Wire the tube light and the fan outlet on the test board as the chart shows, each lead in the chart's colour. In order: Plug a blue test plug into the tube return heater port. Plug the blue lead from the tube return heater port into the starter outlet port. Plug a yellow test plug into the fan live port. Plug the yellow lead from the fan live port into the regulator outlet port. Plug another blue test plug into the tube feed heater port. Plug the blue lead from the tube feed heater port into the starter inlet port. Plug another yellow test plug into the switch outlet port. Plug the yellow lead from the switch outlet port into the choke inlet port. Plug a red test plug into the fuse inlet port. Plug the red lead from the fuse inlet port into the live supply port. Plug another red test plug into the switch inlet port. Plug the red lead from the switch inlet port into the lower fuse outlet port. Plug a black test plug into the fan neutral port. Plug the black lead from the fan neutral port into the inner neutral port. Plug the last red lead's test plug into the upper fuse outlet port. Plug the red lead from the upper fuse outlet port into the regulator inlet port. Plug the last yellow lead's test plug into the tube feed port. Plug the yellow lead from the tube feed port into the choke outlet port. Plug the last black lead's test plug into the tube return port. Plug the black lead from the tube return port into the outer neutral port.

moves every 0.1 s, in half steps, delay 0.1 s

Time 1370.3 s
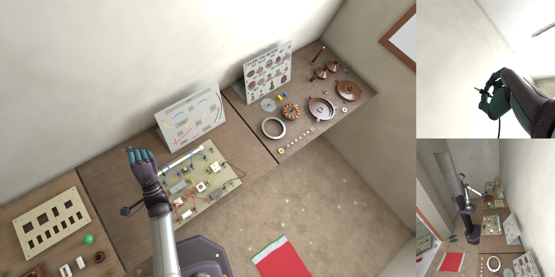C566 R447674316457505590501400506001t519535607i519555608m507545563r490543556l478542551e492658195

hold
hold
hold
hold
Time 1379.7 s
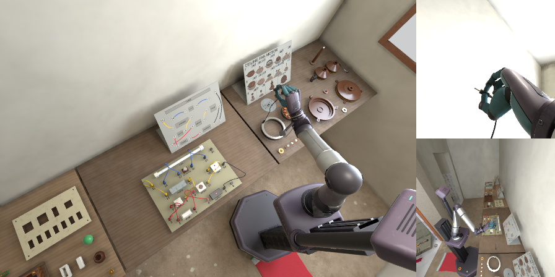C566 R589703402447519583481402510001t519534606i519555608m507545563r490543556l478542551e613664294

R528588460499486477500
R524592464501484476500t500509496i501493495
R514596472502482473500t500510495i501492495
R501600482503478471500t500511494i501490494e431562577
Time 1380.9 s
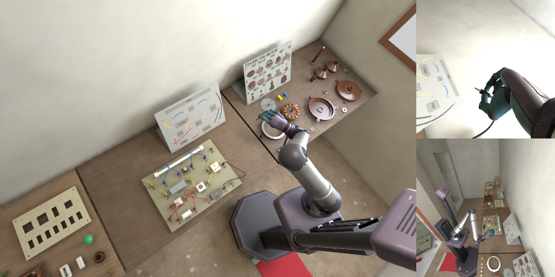C566 R580748394436539566436425483001t519534606i519555608m507545563r490543556l478542551e588690319

R416550518519474474500t500507496i501494496
R414550517520474476500t500506497i501495497
R416550517520474476500
R417550509523474477500t500508496i501493496
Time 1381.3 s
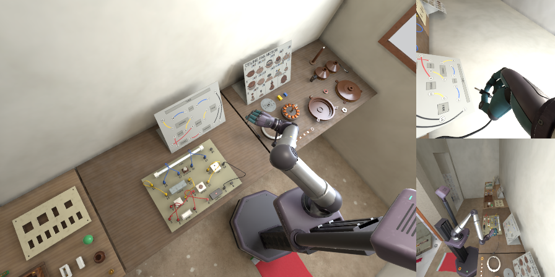C566 R565757397433542561430438465001t519534606i519555608m507545563r490543556l478542551e582699320

R420552502525474476500t501509495i502492495e463558490
R426554490527474477500t501511494i502491494
R433556481527476477500t501509495i502492495
R441560473528476479500t500506497i501495497
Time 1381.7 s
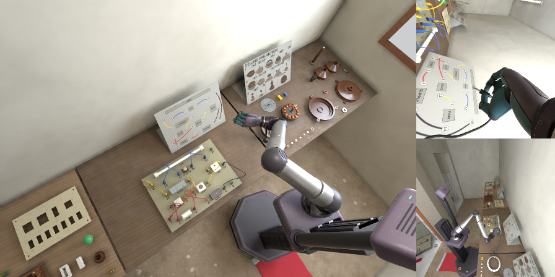C566 R553765398430544557429452449001t519535606i519555608m507545563r490543556l478542551e578706319

R447562468530476478500
R450564465531474480500
R451564462531474480500e466562467
R452568460531476480500
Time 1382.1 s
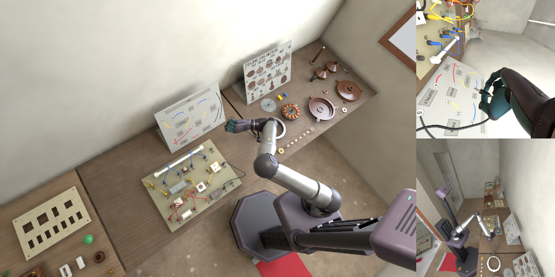C566 R542777393427543553433473431001t519535606i520555608m507545563r490543556l478542551e571717314

R453572457533476480500
R457576455531478480500
R461580454528480484500
R465578454522484486500
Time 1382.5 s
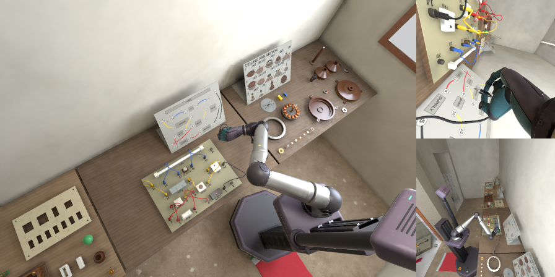C566 R535787387425542551440491420001t519535606i520555608m507545563r490543556l478542551e567725309

R468576455519488488500
R472568460514492492500
R478562468510494493500e491542469
R485550474507496495500
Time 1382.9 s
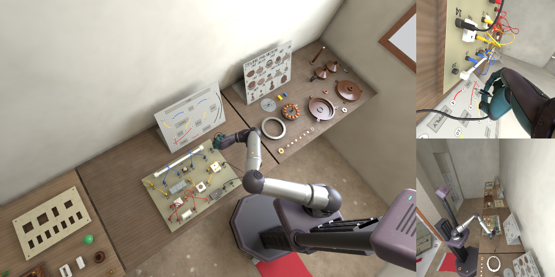C566 R528802379424542550447506415001t519535606i520555608m507545563r490543556l478542551e564734301

R491542480505498496500
R493528483504498498500
R497520488
R499512494
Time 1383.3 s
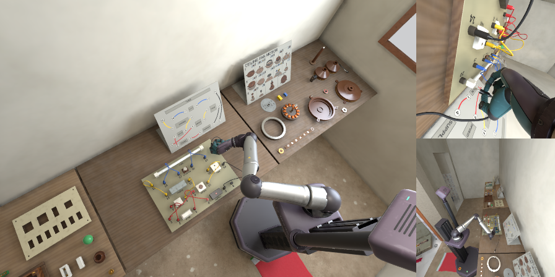C566 R526809375424542550449510415001t519535606i520555608m507545563r490543556l478542551e564738299

hold
hold
hold
hold
hold
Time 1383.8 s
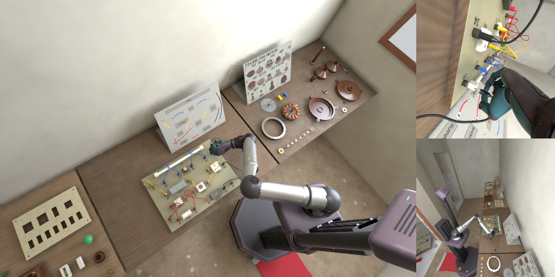C566 R526810375424542550449510415001t519535606i520555608m507545563r490543556l478542551e564739299

hold
R504496498
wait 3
R503500501501500502500
R503502501500500504500
R503506501498500510500
R504508498497500512500
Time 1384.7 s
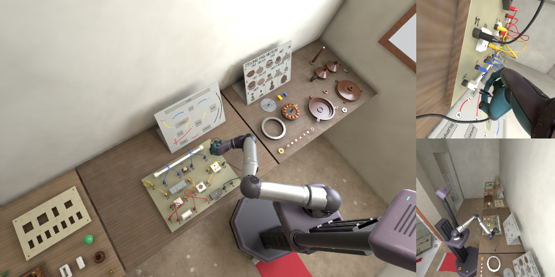C566 R526810375423540550449508415001t519535606i520555608m507545563r490543556l478542551e564739300

R504510498496500515500
R504510498496500515500
R504510498496500515500
R503508501497500512500
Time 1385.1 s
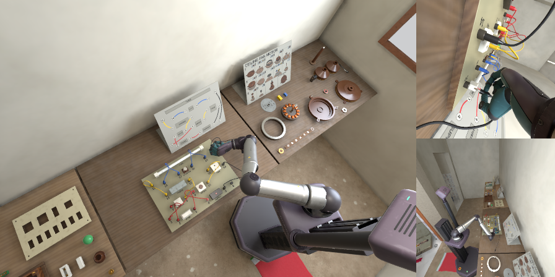C566 R526812375421536549448503415001t519535606i520555608m507545563r490543556l478542551e564740303

R504506498498498510500
R502504499499500507500
hold
R502500499499500503500
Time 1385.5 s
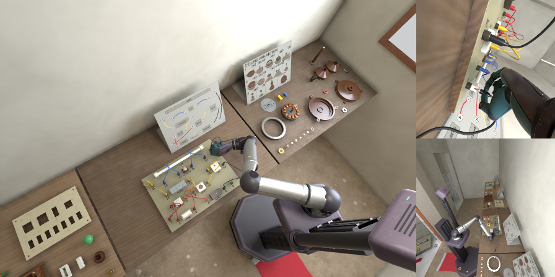C566 R526813375419532549448498414001t519535606i520555608m507545563r490543556l478542551e565742306

hold
hold
hold
R504500498
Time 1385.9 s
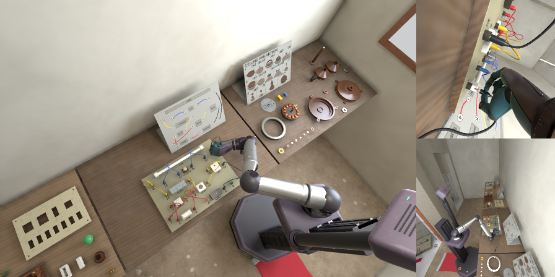C566 R526813375418532548448498414001t519535606i520555608m507545563r490543556l478542551e565742306

hold
R504504498
R504504498
R502506499
R502506499
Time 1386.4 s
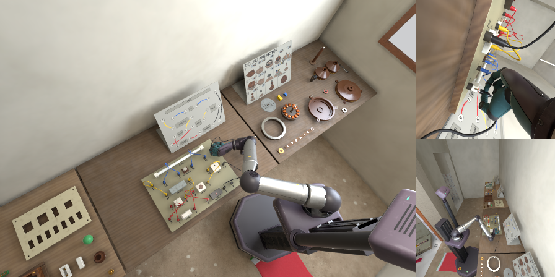C566 R526814375418532548448498414001t519535606i520555608m507545563r490543556l478542551e565743306

R502508499
R502506499t502507496i500495497
R502506499
R502506499
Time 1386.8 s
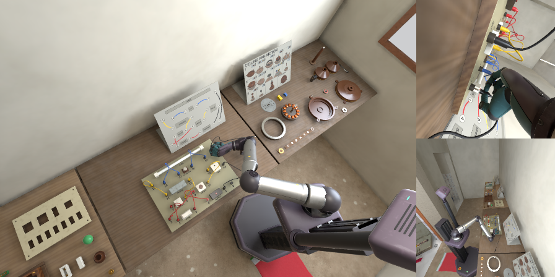C566 R526815375419532548448498414001t519535606i520555608m507545563r490543556l478542551e565744307

R502506499
R501506497
R503506497t501508496i501494497
Rt501509495i501492496
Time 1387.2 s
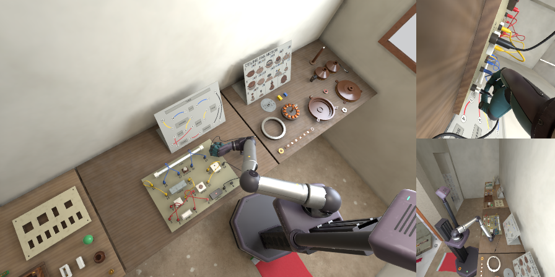C566 R526816375418532548448498414001t519535606i519555608m507545563r490543556l478542551e565745307

R502498499t501511494i501491495
hold
hold
hold
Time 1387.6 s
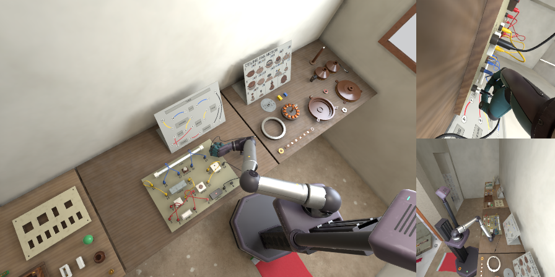C566 R526816375419532548448498414000t519535606i519555608m507545563r490543556l478542551e565745307

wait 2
Rt501509495i501493496m500500499r500501499l500500499
R502498499498500496500t501506497i501495498
R502498499494500492500
R502498499493500488500l501500500
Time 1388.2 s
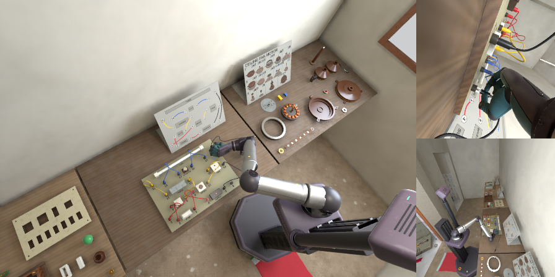C566 R526816375419533548448498414000t519535606i519555608m507545562r490543555l478542550e565744307

R502498499492500486500m500500501r500500501
R500500500492500486500
R502500499492500486500
hold
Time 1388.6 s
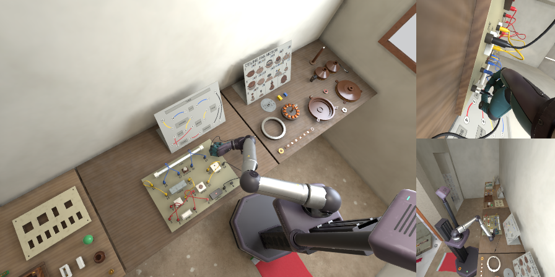C566 R526816375422541546448498414001t519535606i519555608m507545563r490543556l478542550e565742306

R502500499t501507497i501494497
Rt501509496i501493496
Rt501510495i501492495
Rt502511494i502491494
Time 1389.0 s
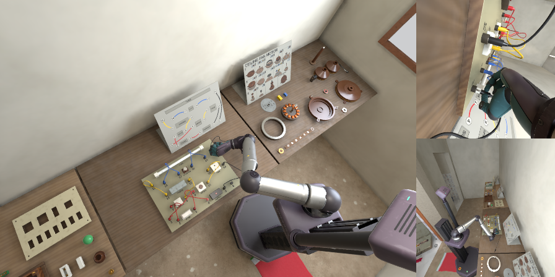C566 R526817375423545546448498415000t519535606i519555608m507545563r490543556l478542550e565742306

Rt502513493i503489493
Rt502514492i503488492
Ri503488493
hold
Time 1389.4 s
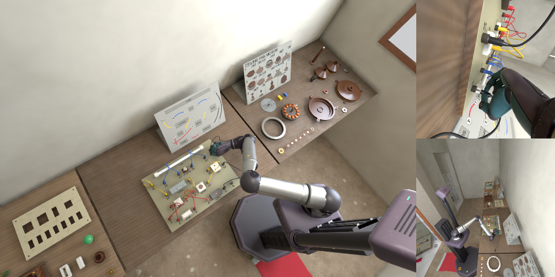C566 R526817375423545546448498415000t519535606i519555608m507545563r490543556l478542550e565742306

hold
Rt502518489i503485490
Ri504484489
R502502499t502520488i504483489
R502504499
R502506499
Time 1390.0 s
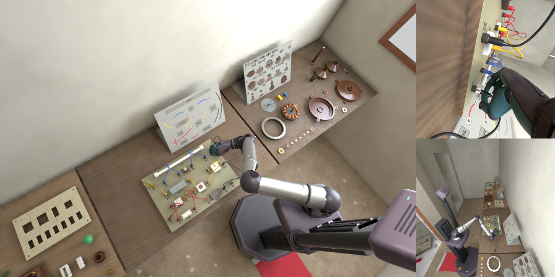C566 R526817375423545546448498415000t519535606i519555608m507545563r490543556l478542550e565742306

hold
R502508499
R502508499
R504510498
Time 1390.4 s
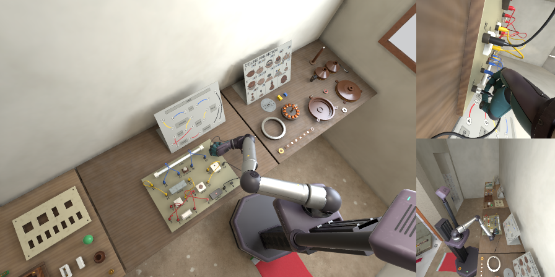C566 R526817375423545546448498414000t517535606i519555608m507545563r490543556l478542550e565742306

R504512498
R504512498
R504514498
R504514498
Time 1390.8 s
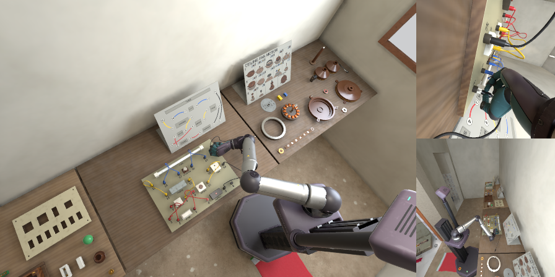C566 R526818375423544546448498414000t516536606i519555608m507545563r490543556l478542550e565742306

R504514498
R504516498
R504518498
R504518500
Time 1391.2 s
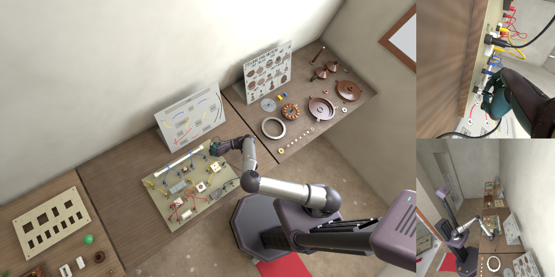C566 R526818375423544546448498414000t514536606i519555608m507545563r490543556l478542550e565743306

R503518501t507519488i504482488
hold
R501516502
R501516502
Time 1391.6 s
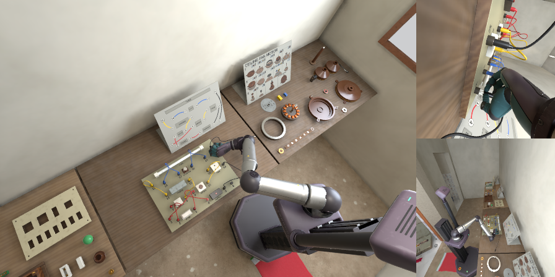C566 R526819375423544546448498414000t516535606i519555608m507545563r490543556l478542550e565743306

hold
hold
Rt507521487
Rt507521486i504484490
